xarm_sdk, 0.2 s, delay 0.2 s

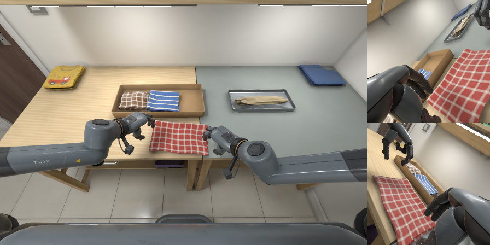R 411 -110 103, 23 14 -96, 83 49 27, 44, tips 17 17 124, 26 77 124, 6 77 125, -13 40 67. L 474 154 103, 19 -11 -98, -84 50 -21, 44, tips 17 -17 124, 26 -77 125, 6 -77 125, -13 -41 66. Base. Head 0 54. Camera 123 0 652, 58 0 -81, 0 -100 0
right.set_servo_cartesian([411.1, -110.0, 103.2, 164.2, -0.5, 120.5])
right.set_gripper_position(388)
right.move_thumb(16.8, 16.8, 123.6)
right.move_index(26.3, 77.0, 124.4)
right.move_middle(5.6, 77.1, 124.7)
right.move_ring(-13.1, 40.2, 66.9)
left.set_servo_cartesian([474.1, 154.2, 103.4, -167.6, 0.2, -120.7])
left.set_gripper_position(387)
left.move_thumb(16.5, -16.8, 123.6)
left.move_index(26.3, -77.0, 124.8)
left.move_middle(5.6, -77.0, 124.9)
left.move_ring(-13.1, -40.6, 66.4)
base.move(0.0, 0.0, 0.0)
head.move(-0.1, 54.4)

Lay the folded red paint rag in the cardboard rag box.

right.set_servo_cartesian([420.7, -101.7, 108.0, 167.7, -0.3, 134.5])
right.set_gripper_position(402)
right.move_thumb(16.9, 16.0, 123.6)
right.move_index(26.2, 77.1, 124.4)
right.move_middle(5.6, 76.9, 124.7)
right.move_ring(-13.3, 39.8, 67.2)
left.set_servo_cartesian([498.9, 147.5, 108.3, -172.1, -0.1, -134.8])
left.set_gripper_position(402)
left.move_thumb(16.6, -16.7, 123.6)
left.move_index(26.2, -77.6, 124.8)
left.move_middle(5.6, -77.7, 124.9)
left.move_ring(-13.3, -40.8, 67.0)
base.move(-0.1, 0.0, 0.0)
